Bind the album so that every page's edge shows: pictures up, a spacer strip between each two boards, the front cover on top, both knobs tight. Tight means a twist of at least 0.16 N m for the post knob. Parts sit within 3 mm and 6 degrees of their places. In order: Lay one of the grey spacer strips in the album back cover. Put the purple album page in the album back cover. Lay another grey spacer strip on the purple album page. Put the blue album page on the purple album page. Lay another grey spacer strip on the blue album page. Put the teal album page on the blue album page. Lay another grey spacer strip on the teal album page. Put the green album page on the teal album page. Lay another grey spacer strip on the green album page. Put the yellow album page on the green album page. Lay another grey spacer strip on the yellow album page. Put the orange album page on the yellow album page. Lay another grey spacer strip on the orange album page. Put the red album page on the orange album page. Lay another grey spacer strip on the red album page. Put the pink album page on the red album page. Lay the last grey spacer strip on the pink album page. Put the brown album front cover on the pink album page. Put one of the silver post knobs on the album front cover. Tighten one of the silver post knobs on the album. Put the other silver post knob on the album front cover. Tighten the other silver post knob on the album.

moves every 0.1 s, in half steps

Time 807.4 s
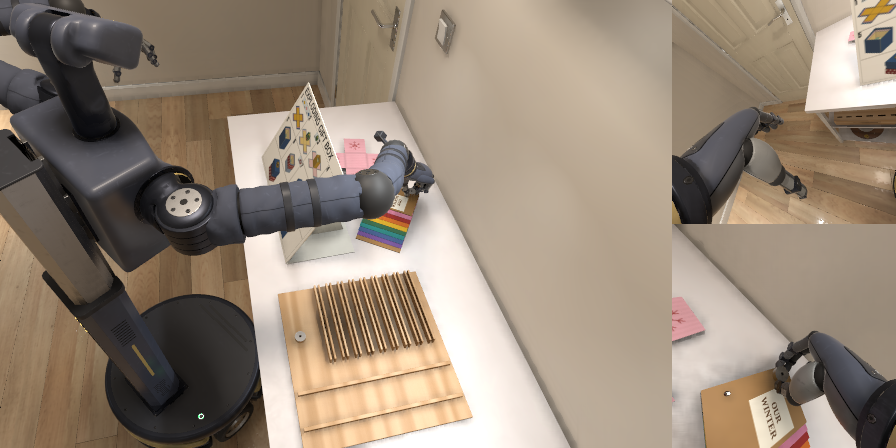C551 R573735473501600501591499541016t511530623i523561625m507561625r490543556l478542551e528654393 L376678522500600500433500426096t515512623i521394624m504394625r487393622l472396602e287633472

R501522498498518501500
hold
hold
hold
R501522496499512502500t511535484m498482491
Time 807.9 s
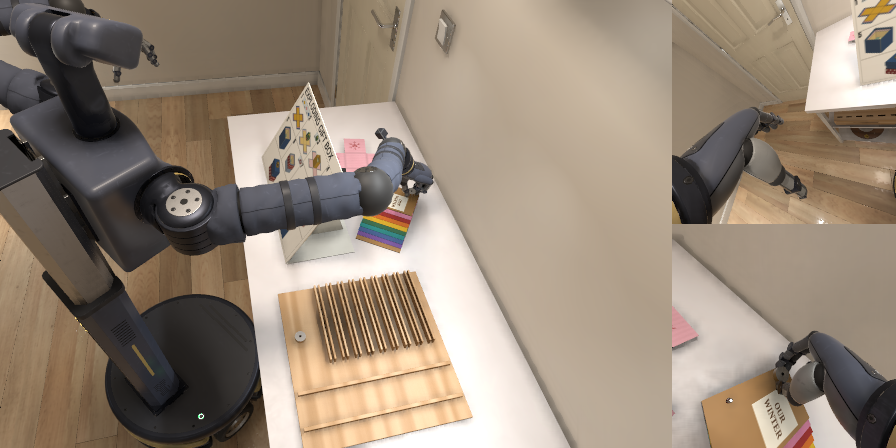C551 R573735473501600501594499534015t509530623i523560625m507561625r490543556l478542551e527654394 L376678523500600500433500426096t515512623i521394624m504394625r487393622l472396602e287633472

R501522496499522502500
R501522498498518501500
R501520496t513535484
R499520496
hold
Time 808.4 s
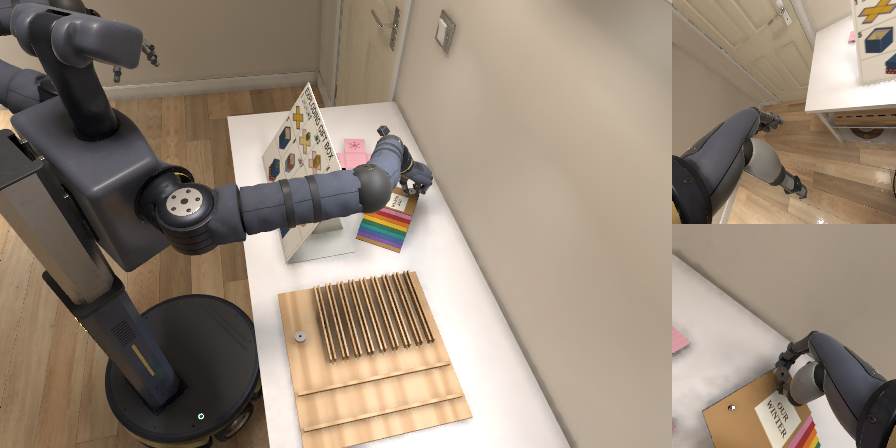C551 R573735473501600501597499524015t508531623i523559625m509561625r490543556l478542551e527654396 L377678523500600500433500426096t515512623i521394624m504394625r487393622l472396602e287633472

Rt515535485m496481491
hold
R501520496499502502500
R501520496499512502500
R501520496498522501500t516535484m500482491
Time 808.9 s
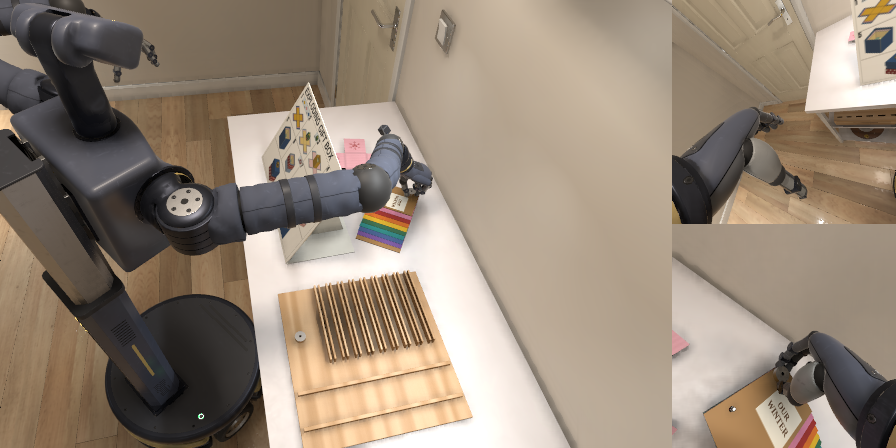C551 R573736473500600501598499519014t507531623i523559625m505561625r490543556l478542551e527654397 L377678523500600500433500426096t515512623i521394624m504394625r487393622l472396602e287633472

R501520496498518501500
hold
hold
R499522498498512501500t518535484i497483493m497481491
R499524498498522501500
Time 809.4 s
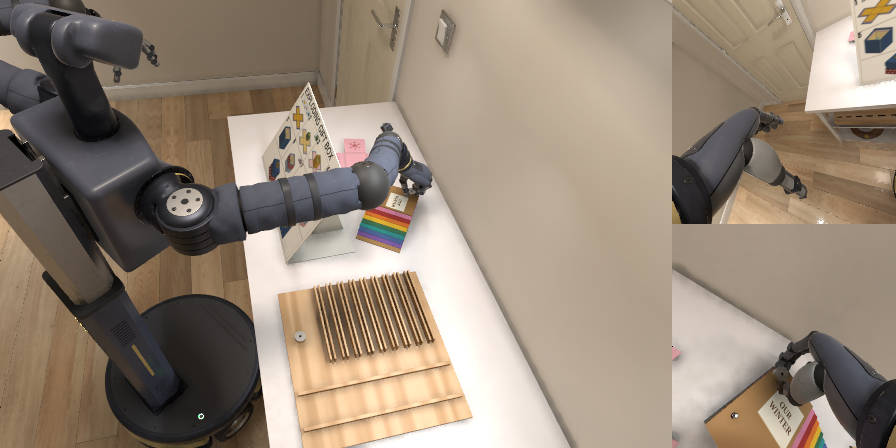C551 R573736473501600500600499509015t507531623i523559625m509561625r490543556l478542551e526655399 L377678522500600500433500426096t515512623i521394624m504394625r487393622l472396602e287633472

R498524499498518501500
hold
Rt520536484m496480490
Rt512534485m496483492
hold
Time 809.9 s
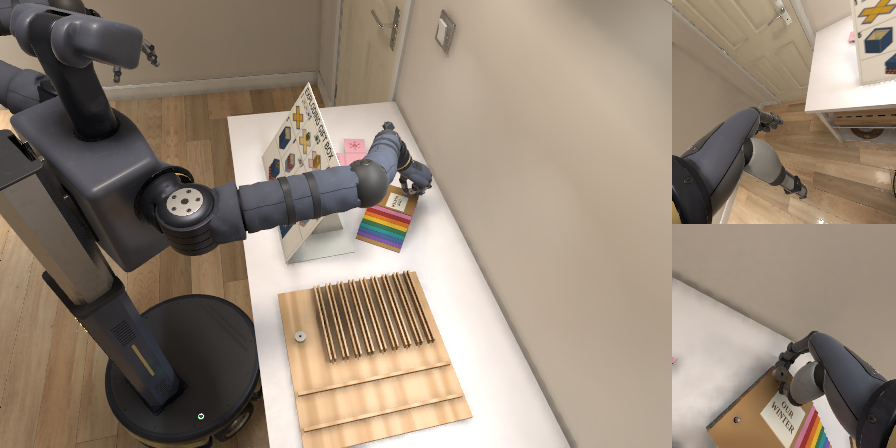C551 R573736473501600500600499504014t506531622i523559625m509561625r490543556l478542551e526655401 L377678522500600500433500426096t515512623i521394624m504394625r487393622l472396602e287633472

hold
R499524496499514502500
R498524494499524502500
R498524494499518502500
L504500501
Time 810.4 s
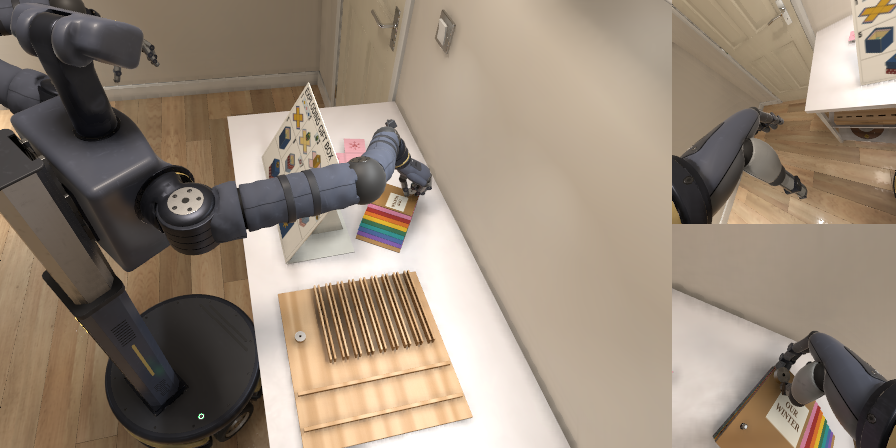C551 R573736474501600501600499494013t502532622i522558624m508562624r490543556l478542551e525656403 L376678523500600500433500426096t515512623i521394624m504394625r487393622l472396602e287633472

R498524492499504502500t518533486i499485494m497481492
hold
hold
hold
R498524492497514503500t520533486m497482492
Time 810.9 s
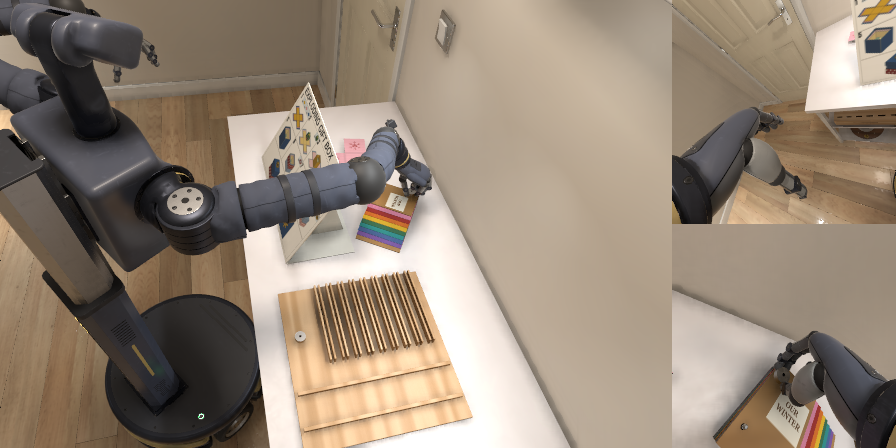C551 R573736473502600501600499492012t502532622i525556624m508562624r490543556l478542551e525656403 L377678523500600500433500426096t515512623i521394624m504394625r487393622l472396602e287633472

R498524492497524503500
hold
R498524494499508504500t522534486i496489495
hold
R498524494 L504500501
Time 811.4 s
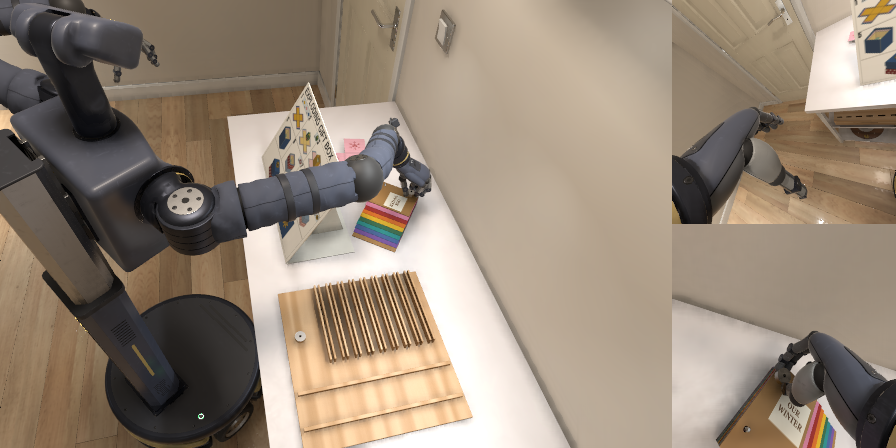C551 R573736473501600501599499483012t500532621i522556624m506562624r490543556l478542551e524657406 L377678523500600500433500426096t515512623i521394624m504394625r487393622l472396602e287633472

Rt524535485
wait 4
Rt525535484i498487494
hold
R498524494497502503500
R498524494497490503500t526535484
R498524494499476502500e507500481
R500524494499466502500t517533486
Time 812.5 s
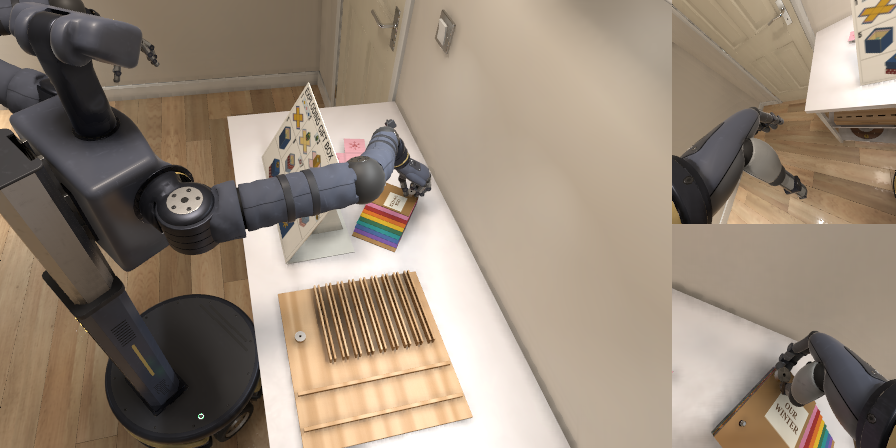C551 R573736473501600501600499496013t503532622i522558624m505562624r490543556l478542551e525656404 L376678523500600500433500426096t515512623i521394624m504394625r487393622l472396602e287633472

R501524496499464502500
R501524496499464502500
R503524495499464502500
R503524497498476501500
hold
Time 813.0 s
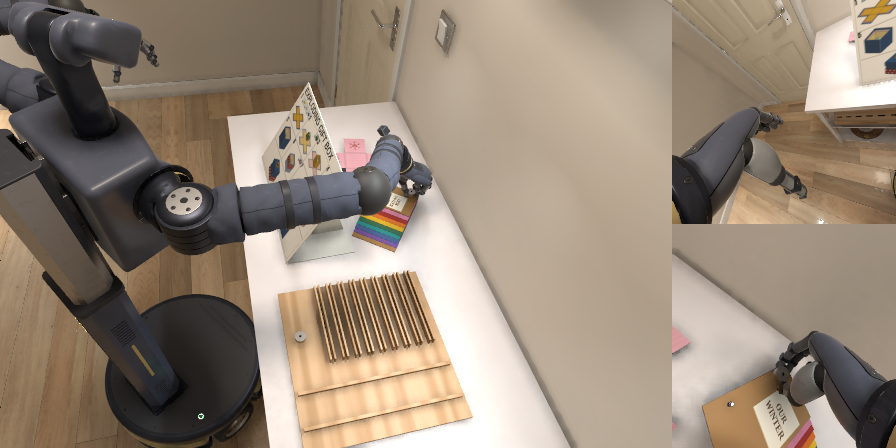C551 R573736473500600501597500523014t508531623i522560625m504560624r490543556l478542551e527655396 L376678522500600500433500426096t515512623i521394624m504394625r487393622l472396602e287633472

hold
R504520499498502501500
R504514499498506501500
R504510499500510500500
R502506499500510500500e497494509
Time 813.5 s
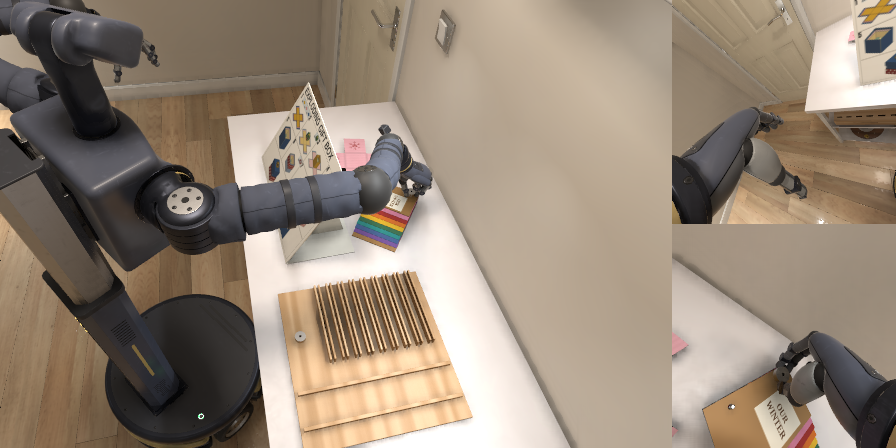C551 R573736473500600501598500518014t507531623i522560625m504560624r490543556l478542551e527655396 L377678523500600500433500426096t515512623i521394624m504394625r487393622l472396602e287633472

R501500498498510501500
R501498498498510501500
R502498499
R500498500
R501498498 L499500498
